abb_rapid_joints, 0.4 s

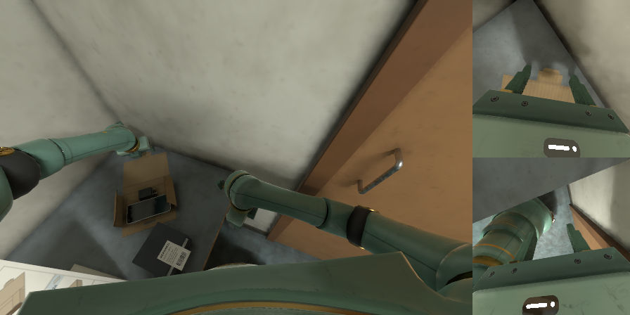R joints 31 17 -68 109 78 -128 -119, 296 -40 847, 0 0 -100, 84 -54 0, 59. L joints 73 32 -111 48 84 -40 -120, 628 367 825, 43 12 -90, 26 -97 0, 76. Torso joints 405. Base. Head -5 54. Camera 118 -7 1433, 59 -5 -81, -9 -100 0
T_ROB_R: MoveAbsJ [31.1,17.3,-67.6,109.5,78.2,-128.5,-118.7], vmax, fine, tool0;
T_ROB_R: g_MoveTo 59.2;
T_ROB_L: MoveAbsJ [73.4,31.9,-111.0,48.0,83.8,-39.8,-119.9], vmax, fine, tool0;
T_ROB_L: g_MoveTo 76.0;
Set_torso [405.0];
Set_base [0.0,0.0,0.0];
Set_head [-5.2,53.8];

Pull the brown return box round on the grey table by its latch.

T_ROB_R: MoveAbsJ [31.1,17.3,-67.5,109.4,78.2,-128.4,-118.7], vmax, fine, tool0;
T_ROB_L: MoveAbsJ [71.5,30.4,-109.9,44.4,85.4,-38.5,-123.2], vmax, fine, tool0;
